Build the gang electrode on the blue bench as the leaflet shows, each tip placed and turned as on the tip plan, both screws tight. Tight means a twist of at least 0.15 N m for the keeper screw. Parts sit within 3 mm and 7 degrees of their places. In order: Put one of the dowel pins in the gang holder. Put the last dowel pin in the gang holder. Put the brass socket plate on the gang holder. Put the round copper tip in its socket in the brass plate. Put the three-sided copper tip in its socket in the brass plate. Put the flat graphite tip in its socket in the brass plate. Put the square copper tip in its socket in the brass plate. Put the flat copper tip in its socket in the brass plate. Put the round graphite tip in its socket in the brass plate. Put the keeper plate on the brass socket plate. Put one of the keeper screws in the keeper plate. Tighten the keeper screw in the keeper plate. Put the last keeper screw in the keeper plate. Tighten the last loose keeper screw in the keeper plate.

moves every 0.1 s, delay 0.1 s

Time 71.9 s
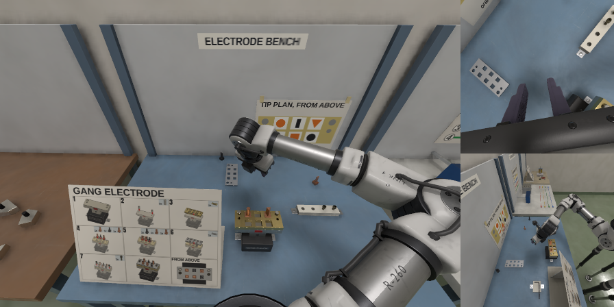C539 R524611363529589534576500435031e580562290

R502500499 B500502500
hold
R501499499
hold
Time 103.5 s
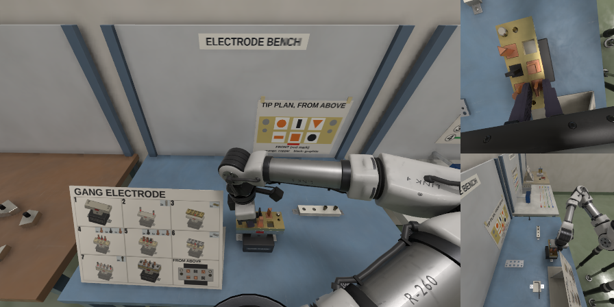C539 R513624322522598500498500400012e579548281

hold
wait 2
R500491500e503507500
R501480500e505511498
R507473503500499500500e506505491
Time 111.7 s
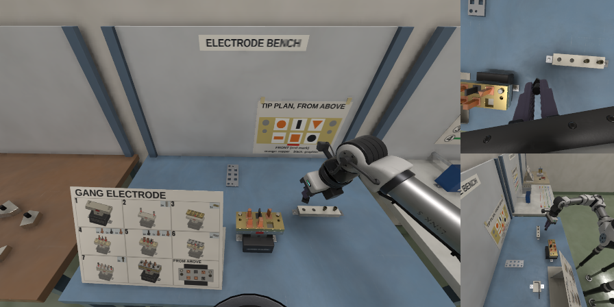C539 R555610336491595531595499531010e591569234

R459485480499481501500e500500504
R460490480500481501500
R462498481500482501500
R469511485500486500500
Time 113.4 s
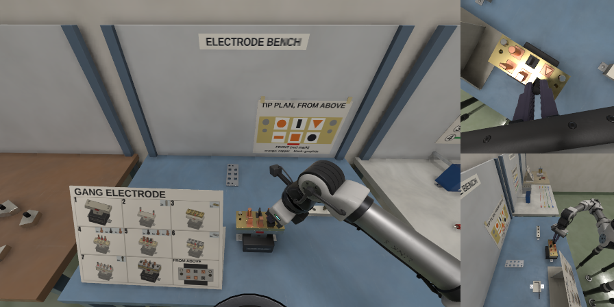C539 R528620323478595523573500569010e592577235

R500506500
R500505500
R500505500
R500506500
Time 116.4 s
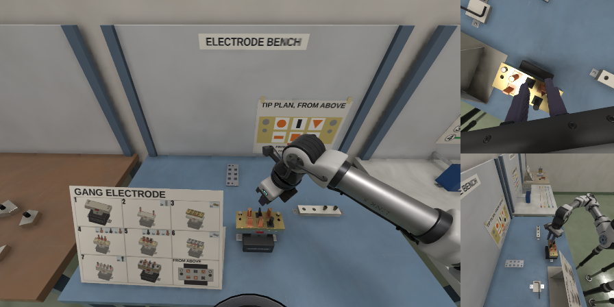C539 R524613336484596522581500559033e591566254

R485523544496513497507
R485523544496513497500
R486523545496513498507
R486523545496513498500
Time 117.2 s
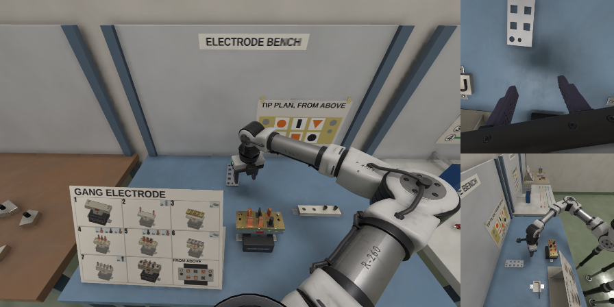C539 R510633376497599510597500524070e570566305

R485523544496512499508
R485523544495512499500
R486524542495512499503
R488526534497510500500
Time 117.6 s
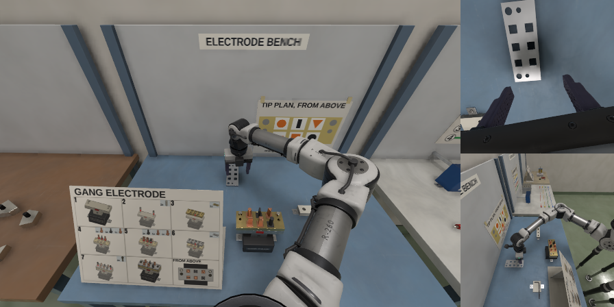C539 R505641392500600504600500508078e558571318

R491527524498508500500
R496523514
R499517505
R501510501
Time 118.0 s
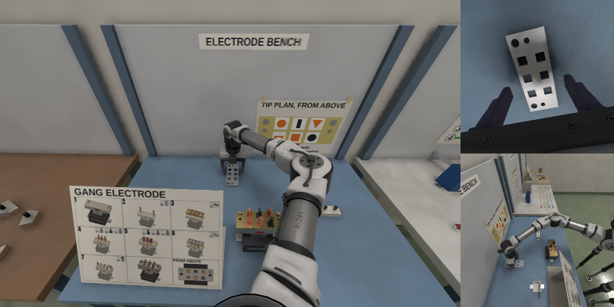C539 R500651403500600499600500497081e546578326

hold
hold
hold
R500504502
R499508503500501500500
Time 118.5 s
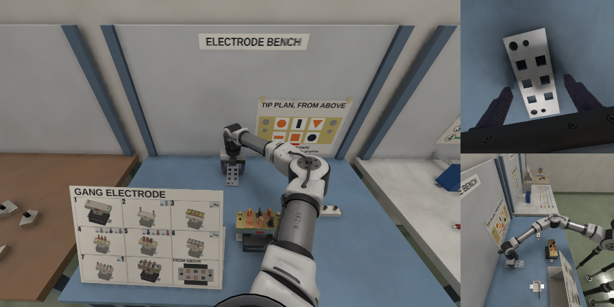C539 R500653403500600500600500497081e546580327

R499510503
R500509501
hold
hold
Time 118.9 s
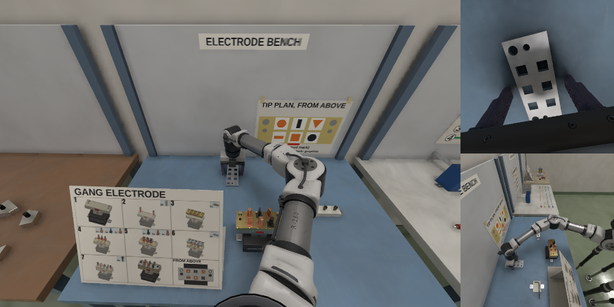C539 R500657404500600500600500496081e545581327

R500500500
R500500500500500500460
R500500500500500500460
R500500500500500500460
hold
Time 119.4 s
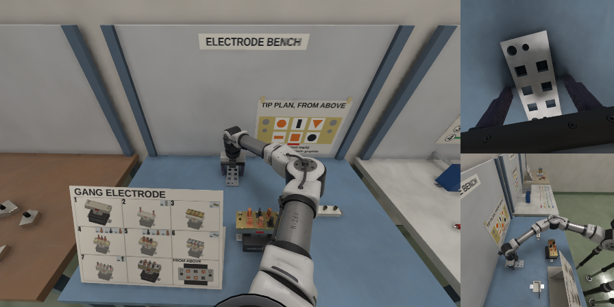C539 R500657404500600500600500496070e545582327

R500500500500500500460
R500500500500500500460
R500500500500500500490
R500500500500500500490
R500500500500500500490
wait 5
R500491499
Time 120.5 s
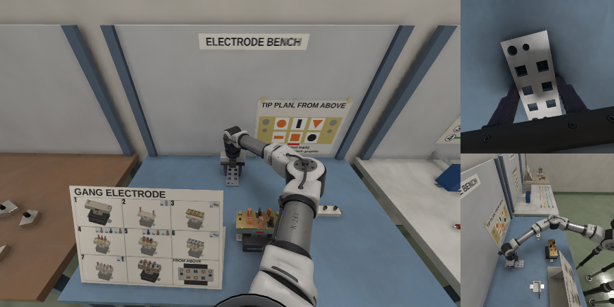C539 R500657404500600500600500496058e545582327

R501481496500502500500
R505473485500510500500
R509471473500518501500
R512472464500523501500
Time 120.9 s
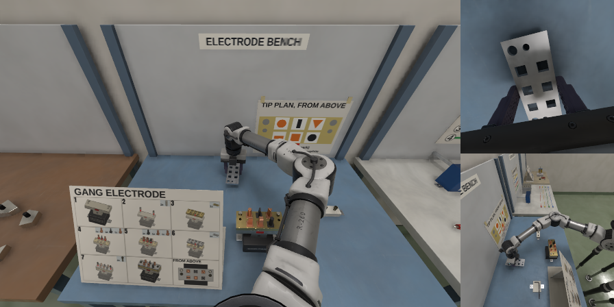C539 R502649400500600500599500486058e548578325

R513473458500526500500
R514474456499528500500e533478469
R514474455499529501500e530481469
R514474455499529501500
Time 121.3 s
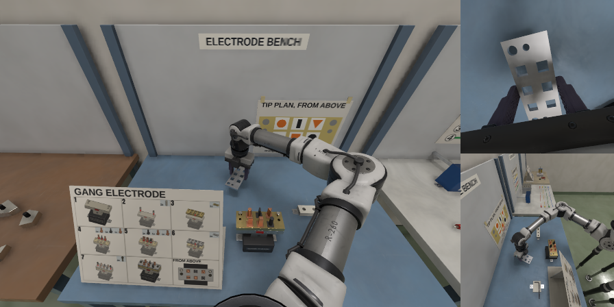C539 R508637380499600501584501446058e565566310

R514473456499528500500
R514473456499528500500
R514474455499528500500
R515474455499529501500
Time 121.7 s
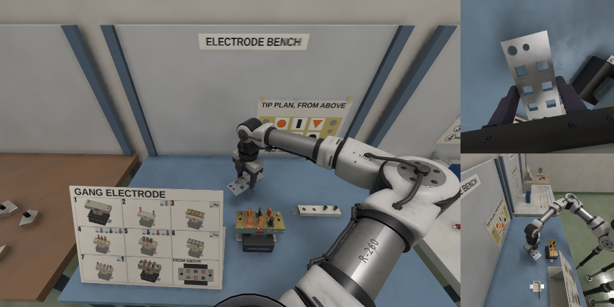C539 R514626362500600501555501417058e575555295

R514474455499529501500e520491459
R514474455499528501500e519496458
R514476457499527500500e517500460
R513482460499525500500e515504463
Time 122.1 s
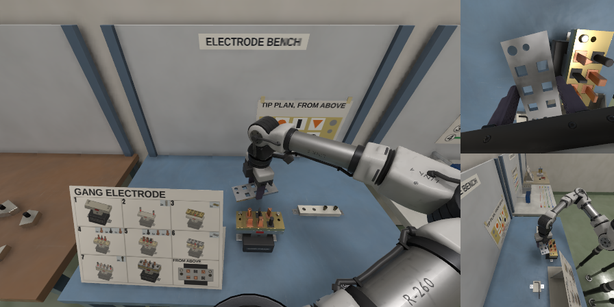C539 R520615343499600501518501402058e583552277

R510491465499520500500e512505468
R506501476499512500500e507502478
R502507487
R500506495
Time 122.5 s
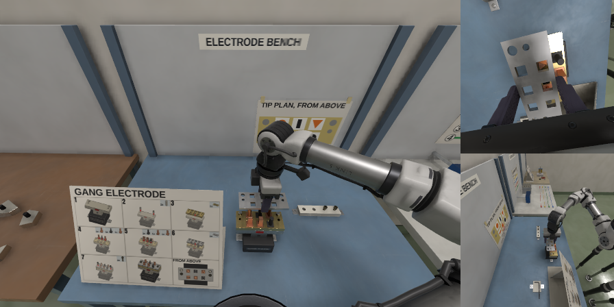C539 R523615332500600500498500400058e586553267

hold
hold
R498502493
R496505487
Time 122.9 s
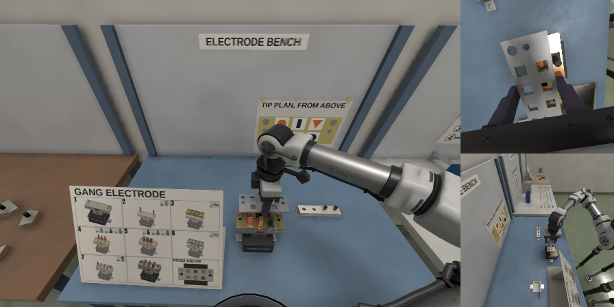C539 R523616331500600500498500400058e586554266

R495506485500501500500
R496504488
R498502493
hold
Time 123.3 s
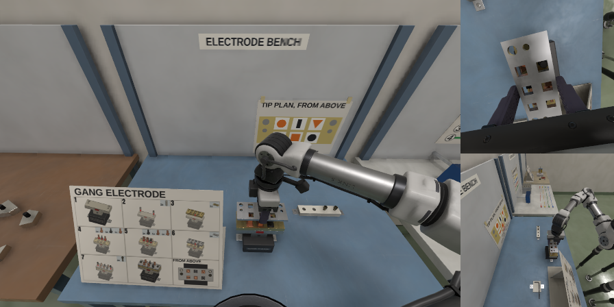C539 R521618326500600500497500400058e587554264

R500500500
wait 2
R500502500
R500504500
R500505500
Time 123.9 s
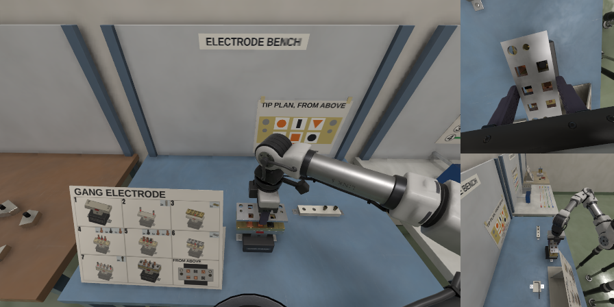C539 R521618326500600500497500400058e587554264

R500504500
R499504500
R499505500
R500505500
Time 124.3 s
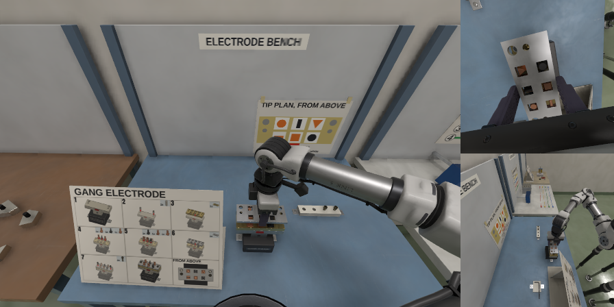C539 R521621326500600500497500400058e587555265

R500505500
R500505500
R500505500
R500504500
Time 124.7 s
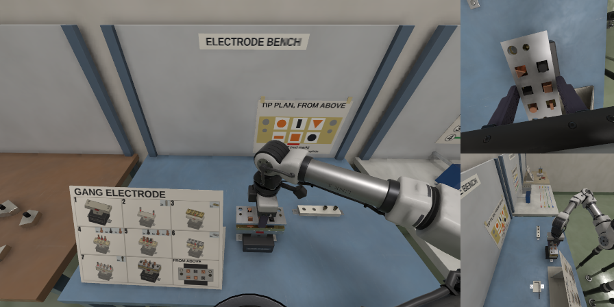C539 R521623326500600500497500400058e587556265

R500504500
R500505500
R500505500
R500505499
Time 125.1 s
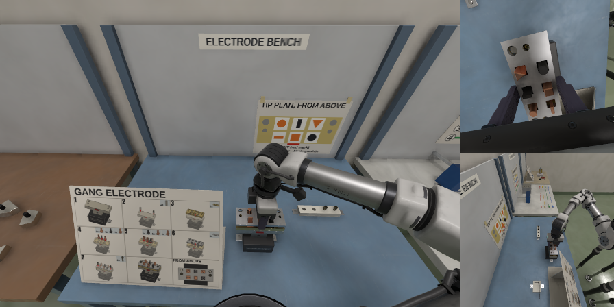C539 R521625326500600500498500400058e588557265

R500504499
R500504500
R500504500
hold
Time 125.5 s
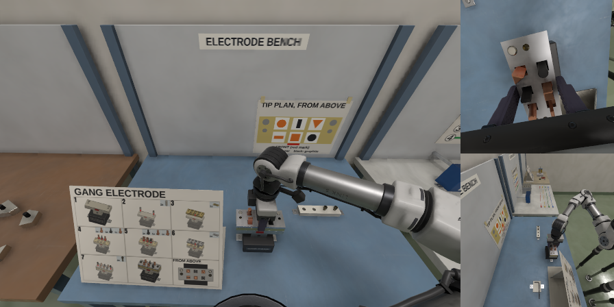C539 R521627326500600500497500400058e588557266

hold
R500500500
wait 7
R500500500500500500514
R500500500500500500512
hold
hold
